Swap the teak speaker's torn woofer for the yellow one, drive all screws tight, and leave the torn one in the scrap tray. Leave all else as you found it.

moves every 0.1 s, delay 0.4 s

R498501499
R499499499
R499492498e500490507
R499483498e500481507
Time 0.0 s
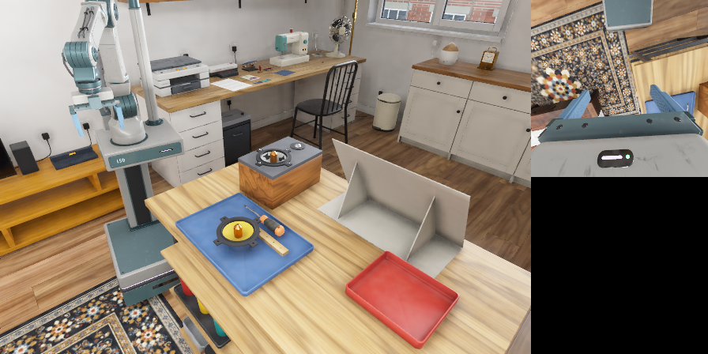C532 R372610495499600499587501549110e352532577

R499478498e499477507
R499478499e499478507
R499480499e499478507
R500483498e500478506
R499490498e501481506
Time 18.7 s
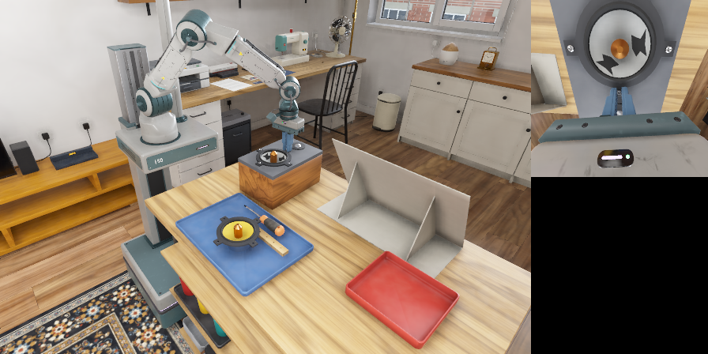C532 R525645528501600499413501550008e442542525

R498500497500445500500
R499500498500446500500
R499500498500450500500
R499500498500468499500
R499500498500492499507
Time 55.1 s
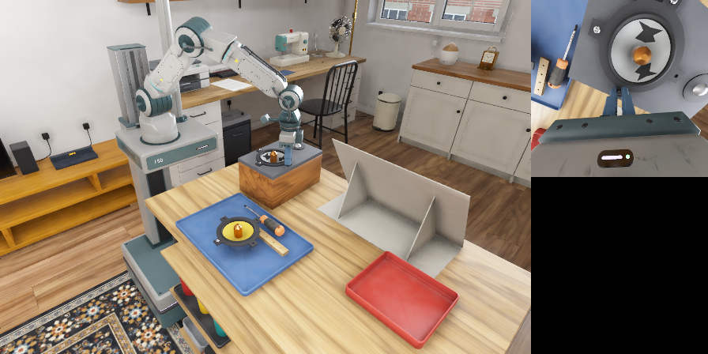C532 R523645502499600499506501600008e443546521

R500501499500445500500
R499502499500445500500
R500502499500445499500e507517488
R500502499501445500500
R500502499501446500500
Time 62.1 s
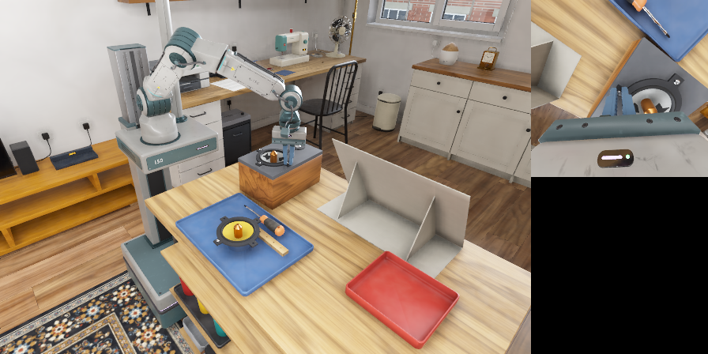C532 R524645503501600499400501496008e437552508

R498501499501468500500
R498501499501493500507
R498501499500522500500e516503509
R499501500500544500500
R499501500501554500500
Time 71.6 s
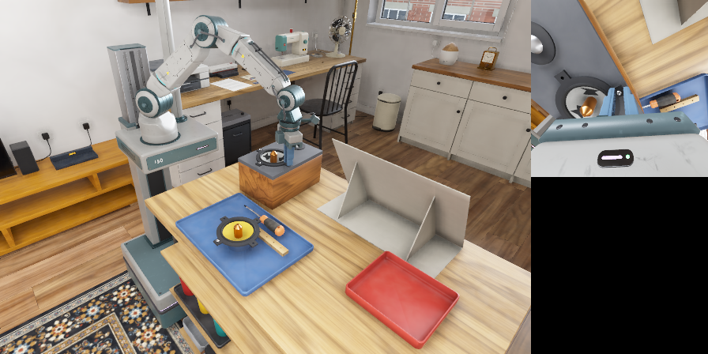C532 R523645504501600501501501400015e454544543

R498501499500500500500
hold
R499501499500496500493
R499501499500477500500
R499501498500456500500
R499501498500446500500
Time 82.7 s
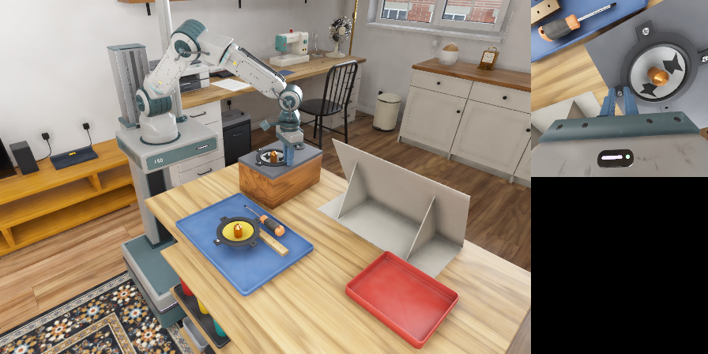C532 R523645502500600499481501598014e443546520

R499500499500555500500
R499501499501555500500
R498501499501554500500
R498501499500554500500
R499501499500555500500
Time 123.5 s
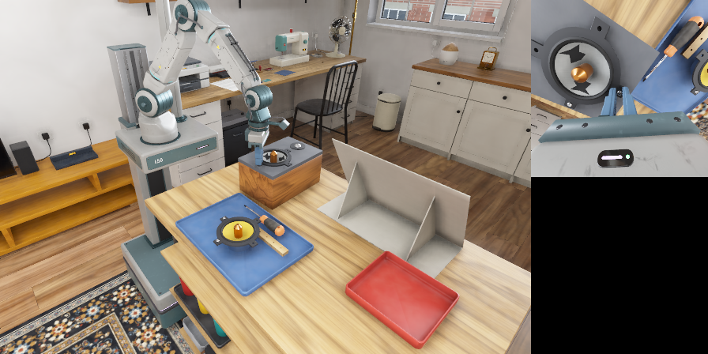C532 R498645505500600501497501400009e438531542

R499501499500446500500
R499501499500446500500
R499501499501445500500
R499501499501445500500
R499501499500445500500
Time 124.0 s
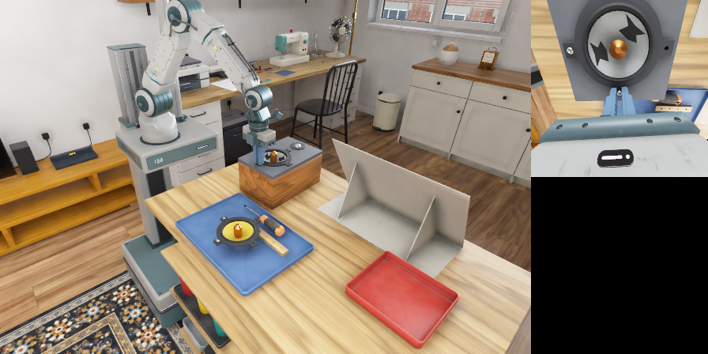C532 R497645504499600500590501456008e434531536

R499501499500445500500e501507488
R499502499501445500500
R499502499501446500500
R499502499500446500500
R499502499500445500500
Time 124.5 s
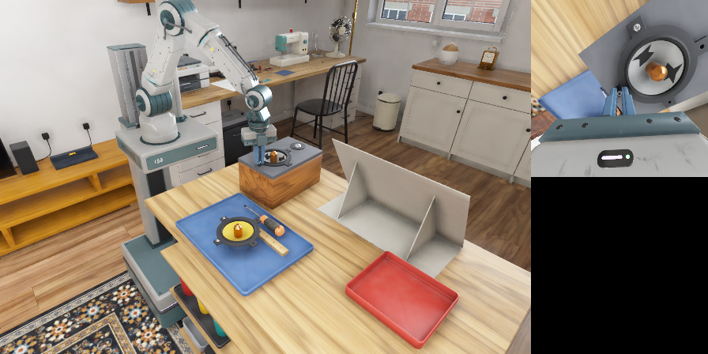C532 R497645504499600499588501547008e429532528

R499502499500445500500
R499502499500445500500
R499502499501445500500
R499502499501446500500
R499502499500446500500e504513484
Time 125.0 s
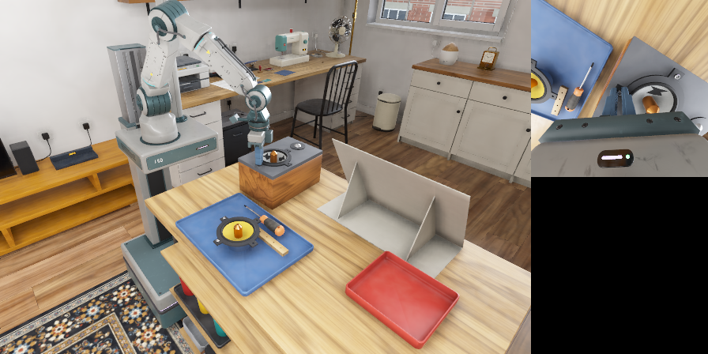C532 R498645503499600499504501600008e425534520

R499502499500445500500
R499502499500445500500
R499502499500445500500
R499502499501445500500
R499502499501446500500
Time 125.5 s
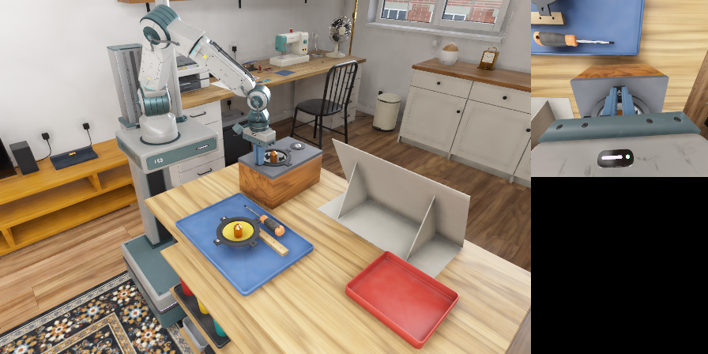C532 R498645503500600499411501545008e420539511

R499502499501446499500
R500502499500449499500e508519484
R500502499500468500500
R500502499500493500507
R499502499500522500500
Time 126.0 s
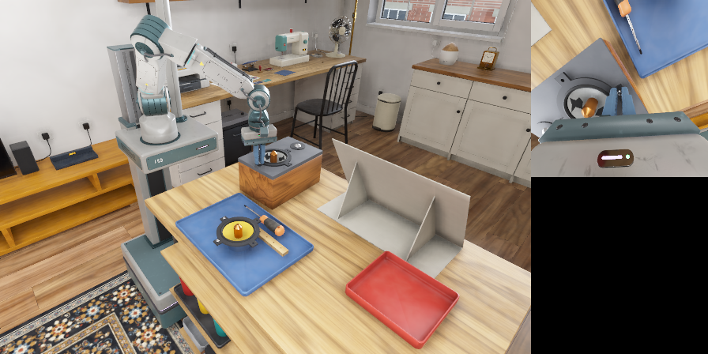C532 R498645504501600500411501455008e415545501

R498502499501544500500
R499501499500554500500
R500501499500555500500
R499500499500555500500
R498500499500555500500
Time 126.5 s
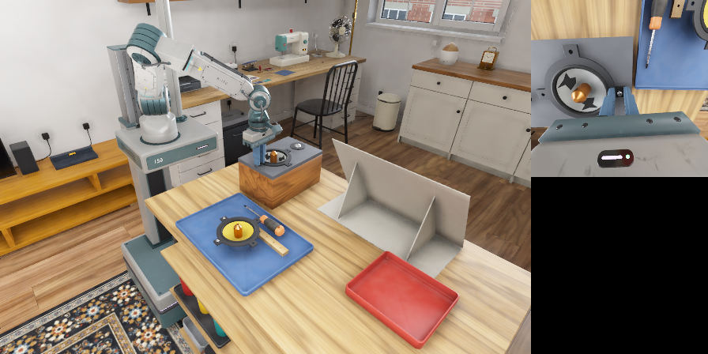C532 R498645504501600500419501442015e415545501

R499500499500555500500
R499501499500555500500e520496519
R499501499500554500500
R498501499500554500500
R499500499500555500500
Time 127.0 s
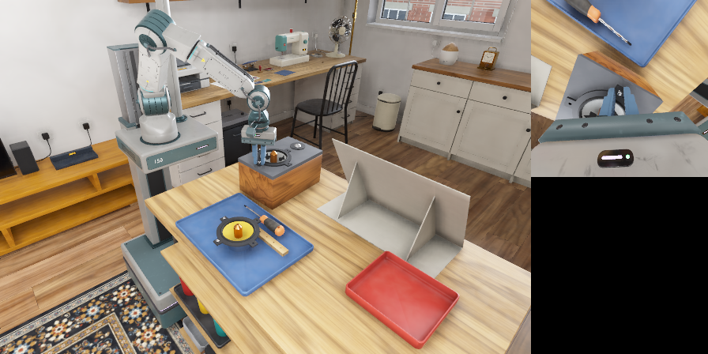C532 R498645503500600499414501551015e420538512

R499501499500555500500
R499501499500554500500
R499501500500554500500
R499501500500555500500
R498501499500555500500
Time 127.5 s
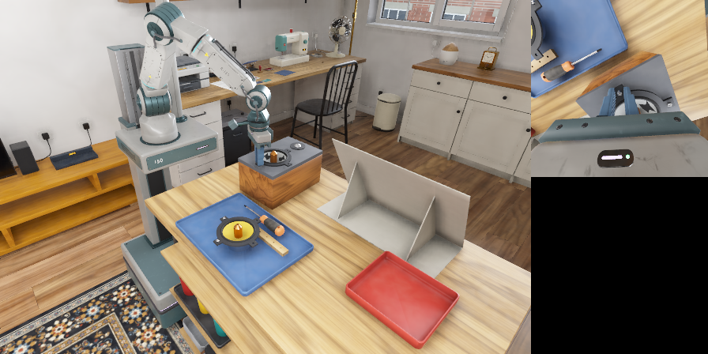C532 R498645503500600499490501599015e425534521

R498501499500555499500
R499501499500554499500
R499501499501554500500e517502514
R499501499501555500500
R499501498500555500500
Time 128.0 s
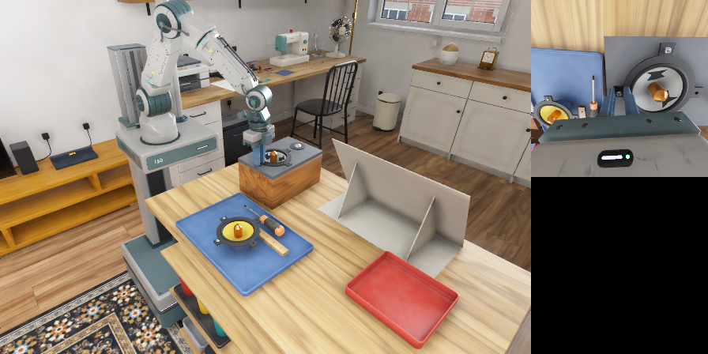C532 R497645504499600499581501559015e430532529

R499501499500555500500
R499501499500555500500
R499501499500554500500
R499501499500554500500
R499501499500551500500
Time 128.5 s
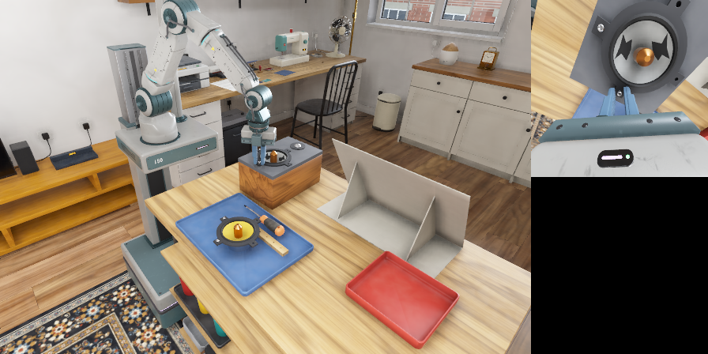C532 R497645504499600501592501460015e434531536

R499500499500532500500
hold
hold
hold
hold
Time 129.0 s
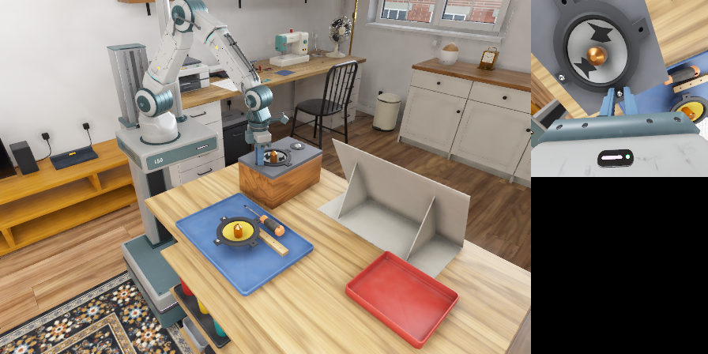C532 R498645505500600501518501402015e438531542

R499502499500477500492
R498502499500454500500e500504492
R498501498501446500500
R498501498501445500500
R498501498500445500500
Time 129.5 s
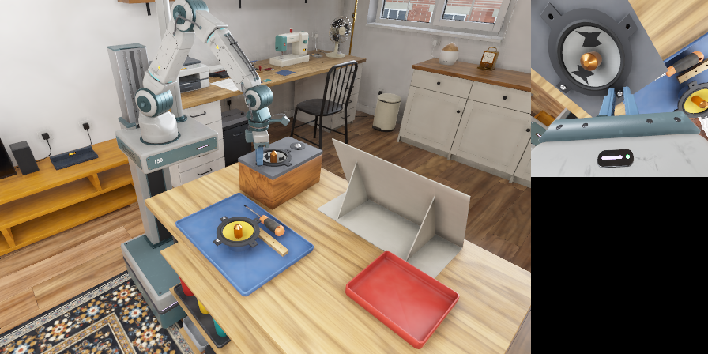C532 R498645505500600501528501404013e438531541

R498501498500445500500
R498501498500445500500
R499501498500445500500
R499501498500446500500
R499501498501446500500
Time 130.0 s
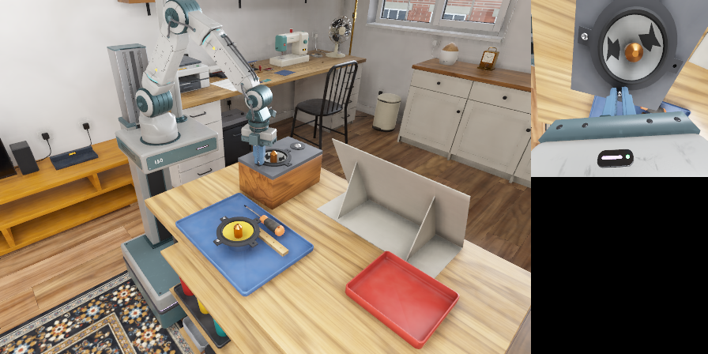C532 R497645504499600500599501486008e433532534

R499501498501445500500
R500501498500445500500
R500501498500445499500e503508487
R500501498500445499500
R500501498500445500500
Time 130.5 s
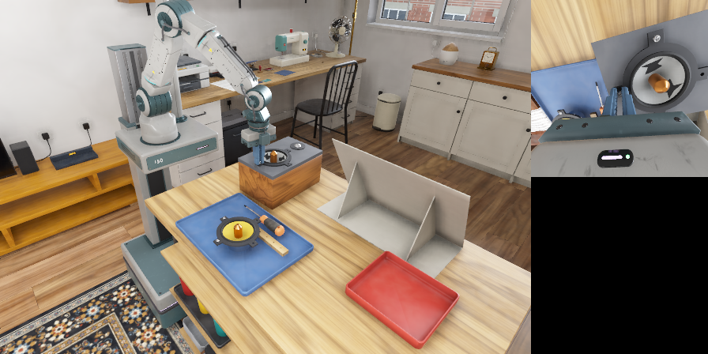C532 R497645504499600500570501572008e428533527

R500501499500446500500
R500501499500446499500
R499501499500445499500e503512484
R499501499500445500500
R499502499500445500500
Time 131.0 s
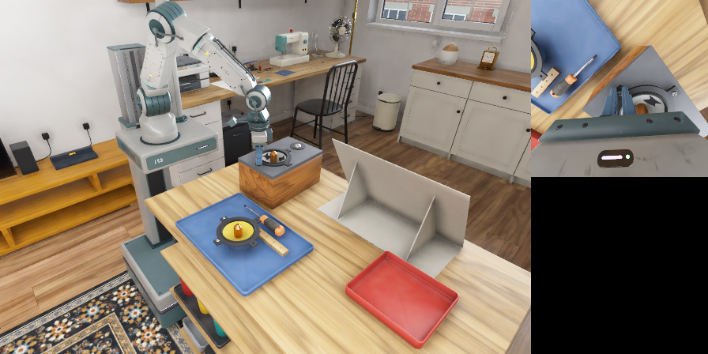C532 R498645503499600499474501596008e424535518

R500501499500445500500
R499501499500446500500
R499502499501446500500
R499502500501445500500
R499502499500445499500e507519483
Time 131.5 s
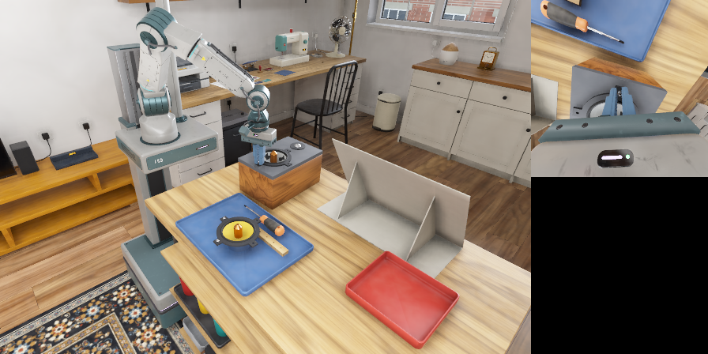C532 R498645503501600499403501525008e419540509

R499502499500449499500
R498501499500469500500
R498500499500489500500
hold
hold
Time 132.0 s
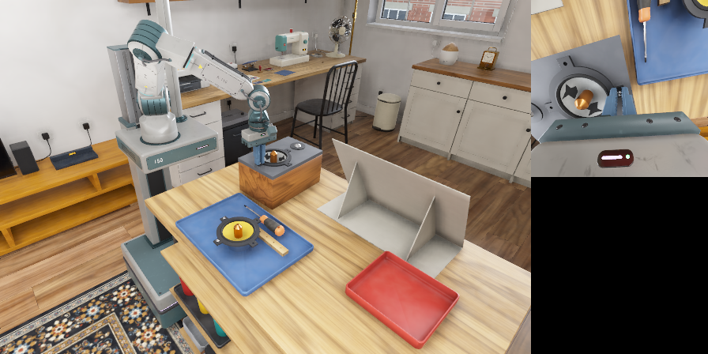C532 R498645504501600500428501431008e414547498

hold
R499490500
R499478499
R499469492
R498467484501502500500
R498479472501510500500
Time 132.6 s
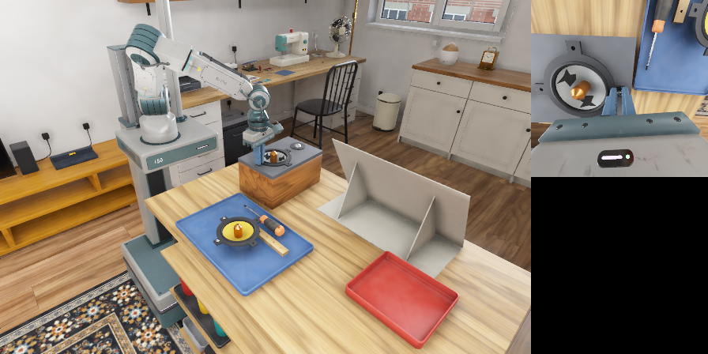C532 R498644504501600500435501424008e413547498

R498495462500520500500
R498504457500532501500
R498506456500541501500
R498508458500545500500e521510499
R498510459500545500500
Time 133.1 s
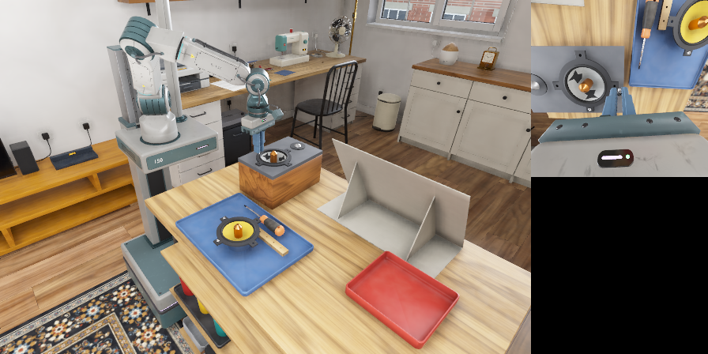C532 R498630496502600500427502432008e409544500

R499514460500545500500
R500517463499546500500
R500521467499546500500
R499524470500545500500
R499526474500545500500
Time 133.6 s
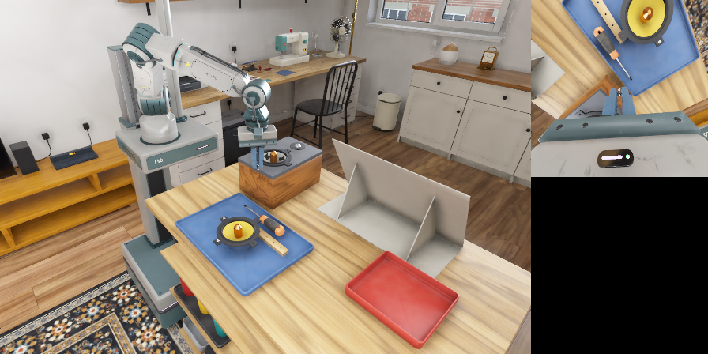C532 R497634472501600500400501504008e414550497

R498526479500546500500
R498524484499546500500e521511502
R498523488499545500500
R498521491500545500500
R499519495500544500500
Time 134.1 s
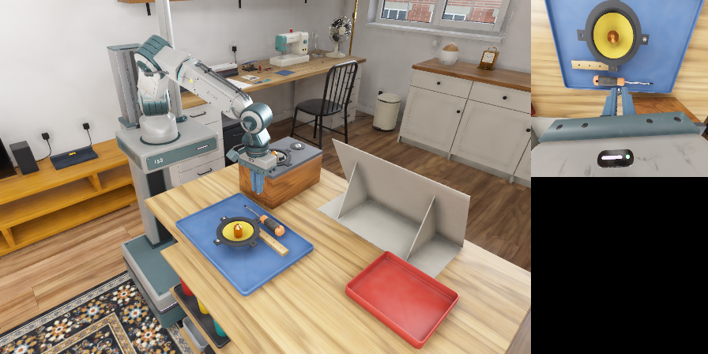C532 R497646455500600500439500579008e423557494

R499516498500536500500
R499512499500526500500
R499507499500514500500
R499503499
R499501500
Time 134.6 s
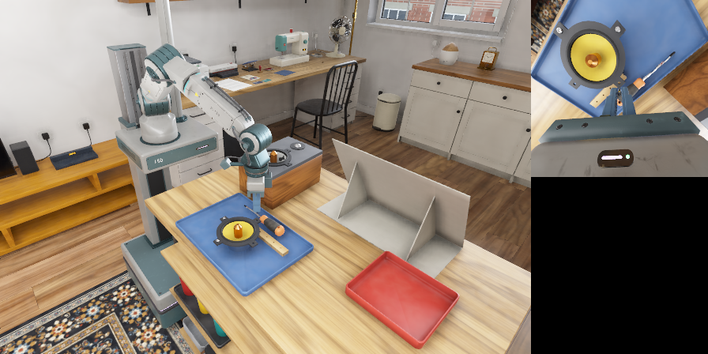C532 R496658451499600499524501597008e428561494

hold
hold
hold
R499502499
R498504499
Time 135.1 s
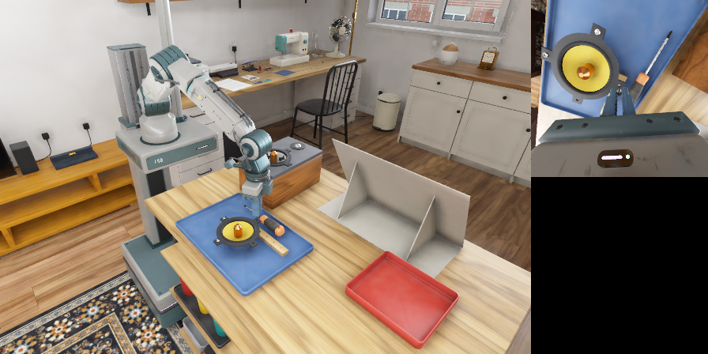C532 R496660451499600499535501594008e429561495

R497506500
R498506500
R498506499
R499505499
R499504499
R499503499
R499503498
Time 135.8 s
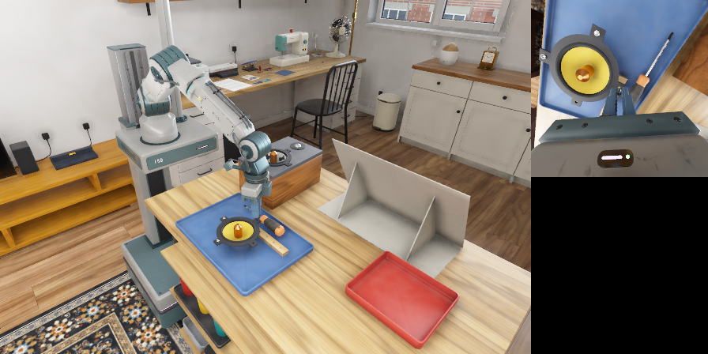C532 R495662451499600499535501594008e429562494

R499504498
R499505499
R499506500
R500505500
R500505499
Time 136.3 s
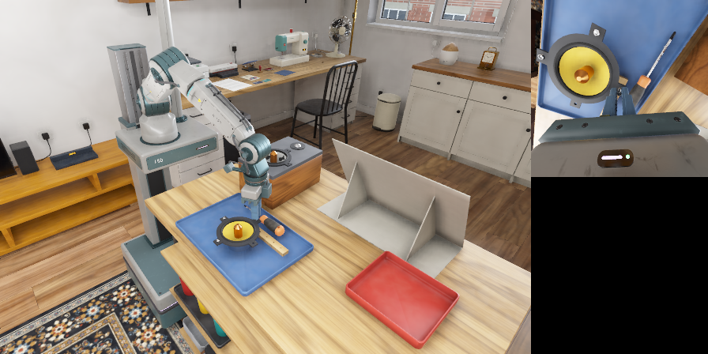C532 R495663450499600499535501594008e430563494

R499504499
hold
R499501499500500500506
hold
hold
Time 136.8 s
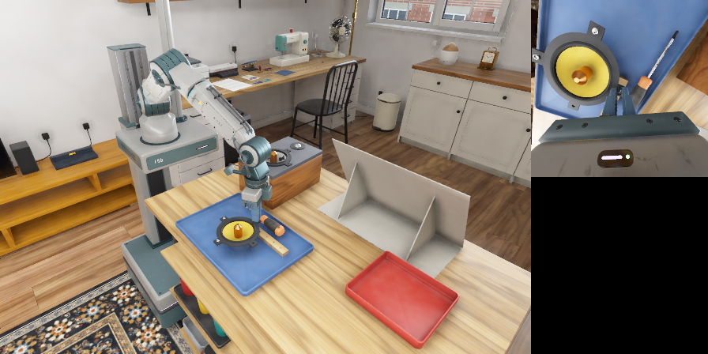C532 R495666451499600500535501594008e430564494

hold
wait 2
R499490500
R499478501500502499500
R500468507500509499500
R500463513500518500500
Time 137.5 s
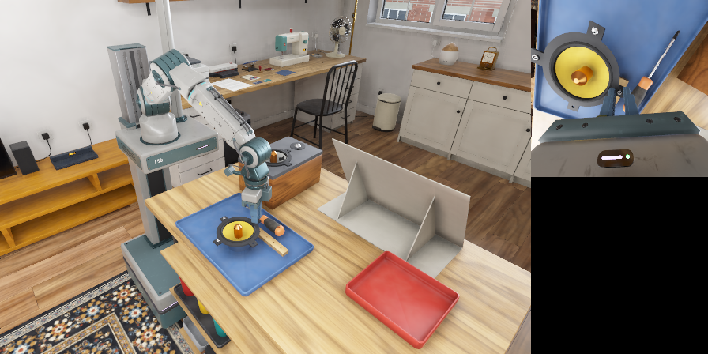C532 R495666451499600499535501594014e430564494

R500459522500529501500
R500459531501537500500
R500463537501541500500
R500469542500542500500
R501481548500541500500e507475541
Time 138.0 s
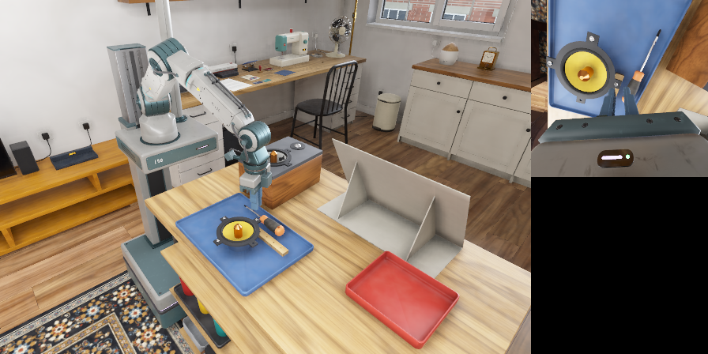C532 R495650455499600499553501585014e428551502

R501492551501541500500e508480538
R500499551501542500500
R501501552501542500500
R500502553501541500500
R499502552500541500500
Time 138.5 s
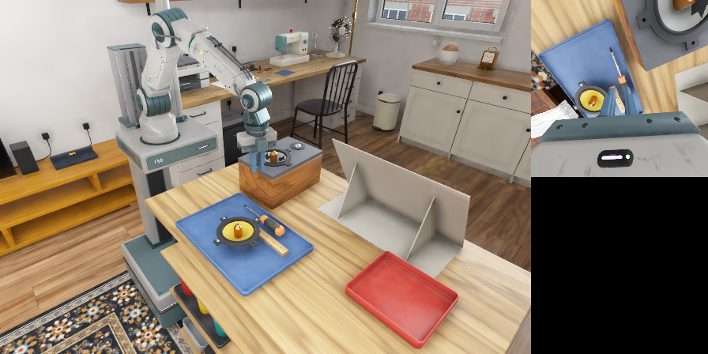C532 R496634479499600500597501523014e428535522

R500501550500542500500
R502501548501542500500
R501504542501542500500
R500509535501542500500
R499515525500541500500
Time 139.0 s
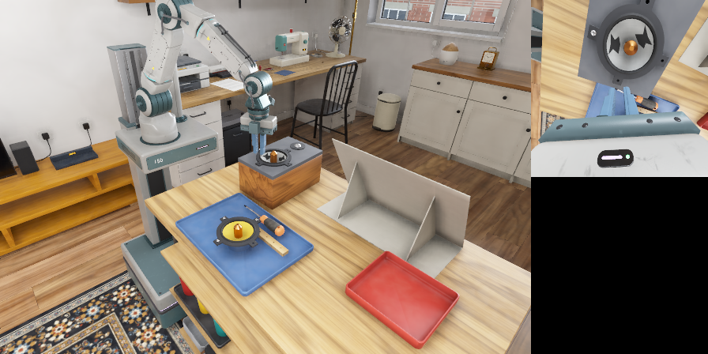C532 R497634508500600500585500447014e428526541

R499519516500540500500
R498519508501533500500
R498516502501523500500
R498510499500512500500
hold
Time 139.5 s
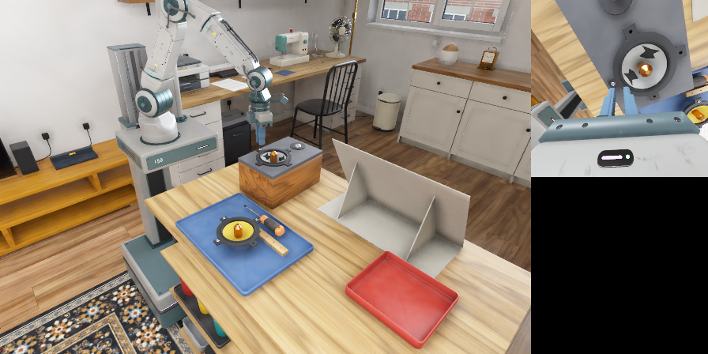C532 R499639528500600500522500402014e431525551

hold
hold
hold
hold
R499503499
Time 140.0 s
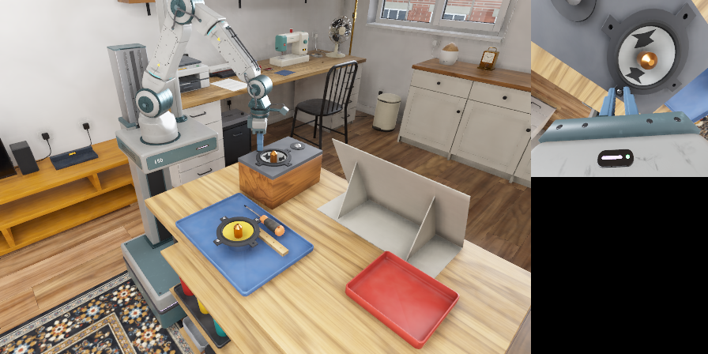C532 R499644530500600501493501400014e433526552

R499506499500497500500
R499505499500477500500
R498502499500456500486e506505491
R498501498501447500500
R498501498501446500500
R499501498500445500500
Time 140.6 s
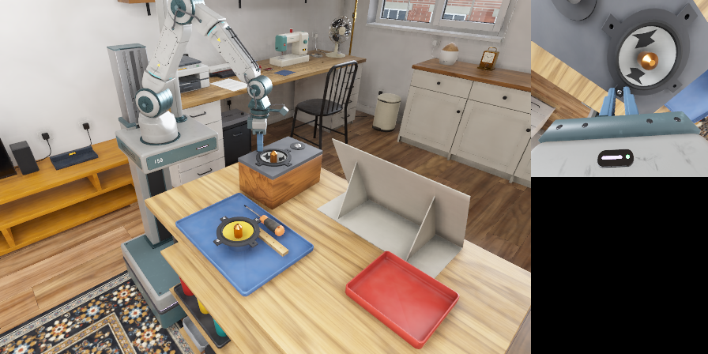C532 R499645530500600501499501400014e434527551

R499501498500445500500
R499501498500445500500
R498501498500445500500
R498501498500446500500
R499501498500446500500
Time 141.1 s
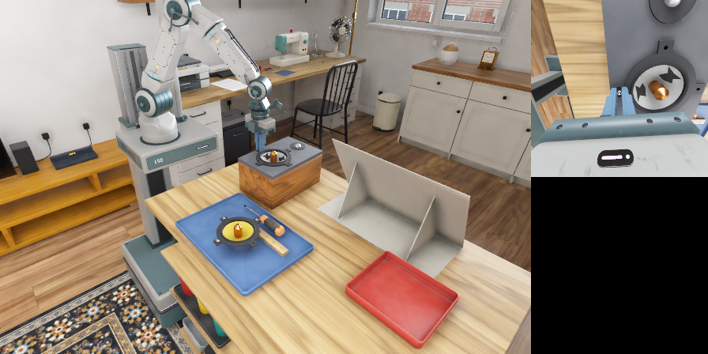C532 R498645530499600501584501446008e431527544

R499501498500445500500e507509485
R499501498500445500500
R499501498500445500500
R499501498500445500500
R499501498500445500500
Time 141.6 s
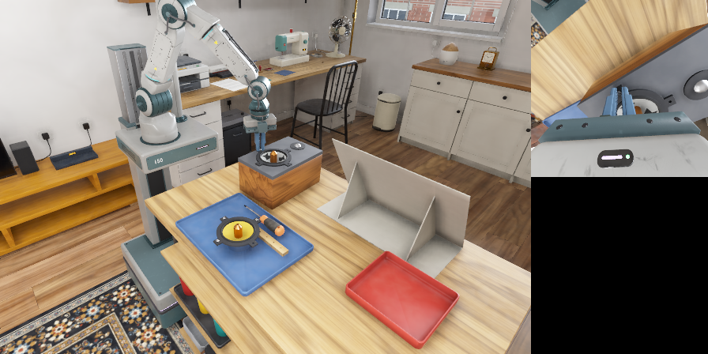C532 R498645529499600499584501554008e428528536

R499501498500446500500
R499501498500446500500
R499501498500445500500e509514481
R499501499500445500500
R499501499500445500500
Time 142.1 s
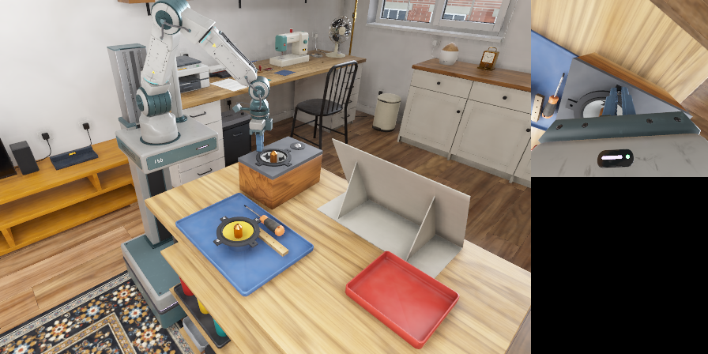C532 R498645529500600499495501600008e425530528

R499501499500445500500
R499501498500446500500
R499501498501446500500e511521479
R499501498501445500500
R498501499500445500500
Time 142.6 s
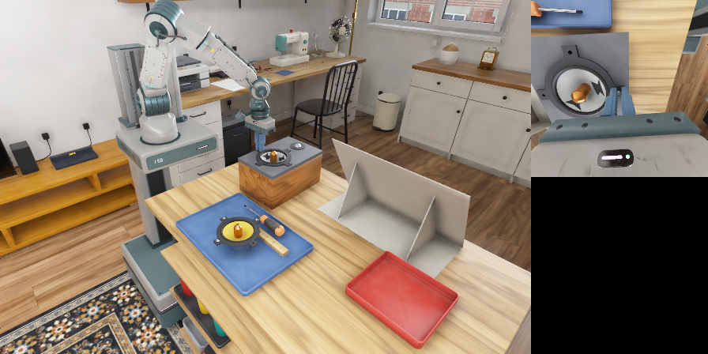C532 R499645529501600499416501555008e422535517

R498501499500445499500
R498501499500445500500e514524481
R498501499500450500500
R498501499501469500500
R498501499501493500514
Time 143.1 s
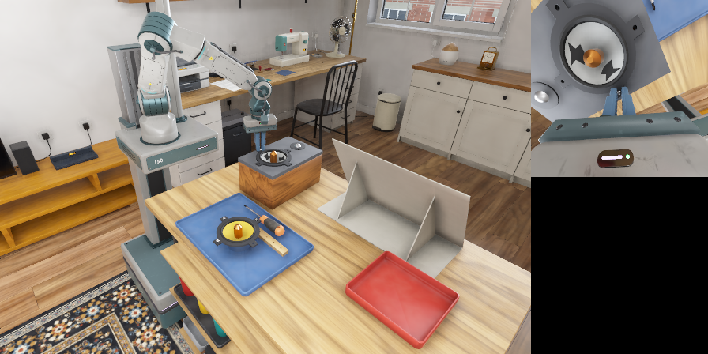C532 R499645530501600500410501456008e419544505

R498501499500521500507
R498501499500544500500
R499501500500554500500
R500501499500555500500e521489524
R500501498500555500500
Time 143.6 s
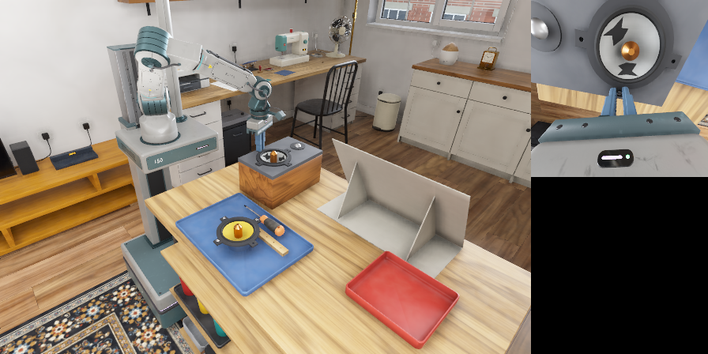C532 R499645530501600500439501421015e419548500

R499500498501555500500
R499500499500555499500
R499500499500554500500
R498501499501554500500
R499501499500555500500
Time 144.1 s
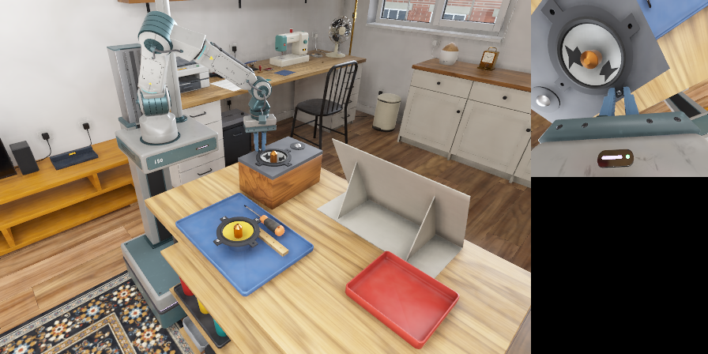C532 R499645529501600499401501513015e421538512

R498501499500555500500e519497521
R499501500500554500500
R498501498501554500500
R499501498500555500500
R499501499500555500500
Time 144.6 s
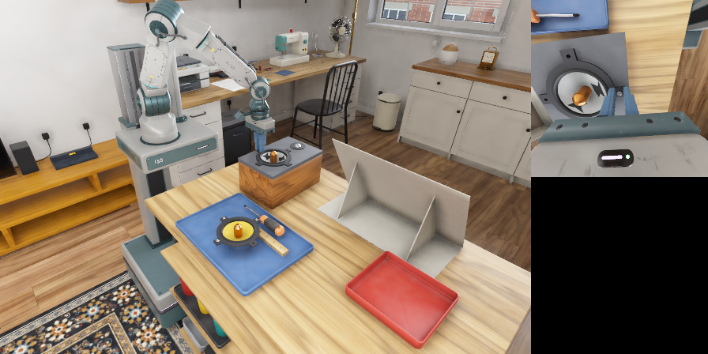C532 R499645529500600499452501588015e424532524

R499501500500555500500
R499501499500555500500
R499501499500554500500e517502515
R499501498500554499500
R499501498500555499500
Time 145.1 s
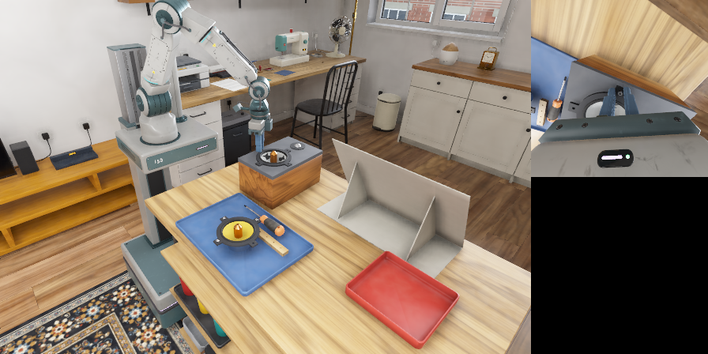C532 R498645529499600499551501586015e427529534

R499501499500555500500
R499501499501554500500
R499501499501554500500
R499501499500555500500
R499501499500555500500
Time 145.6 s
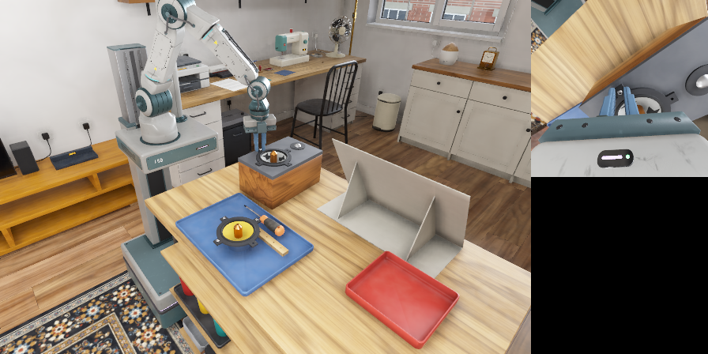C532 R498645530499600500599501489015e430527542

R498501499500555500500
R498501498500555500500e514505514
R499501499500551500500
R499501499500531500500
R500501499500510500500
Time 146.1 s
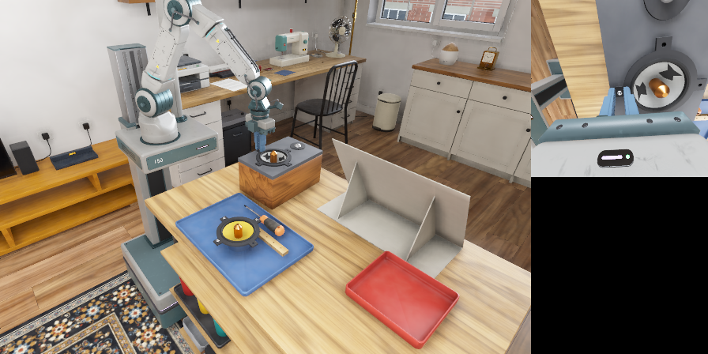C532 R498645530500600501550501413015e433527549

hold
hold
R499501499500477500493
R499501499500454500500
R498501499500446500500
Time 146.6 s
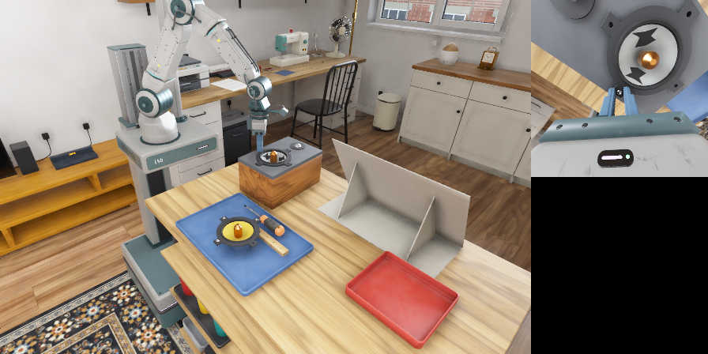C532 R499645530500600501493501400015e434527551

R498501499500445500500
R498501499501445500497
R498501499501445500505
R498501499500445500500
R498501498500445500500e507507487
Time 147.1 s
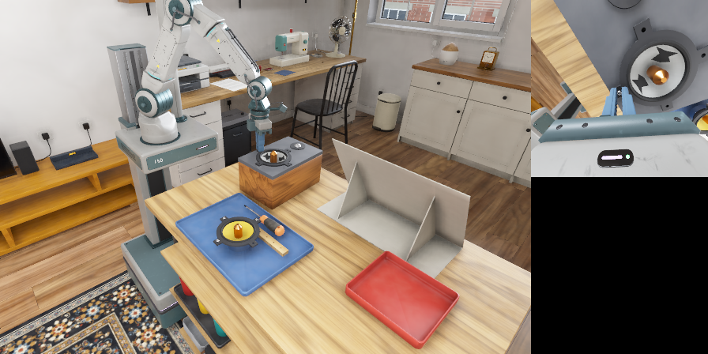C532 R498645530500600500563500422009e432527547

R498501499500445501500
R498501499500446501500
R498501499500445500500
R498501499501445500500
R498501498501445501500
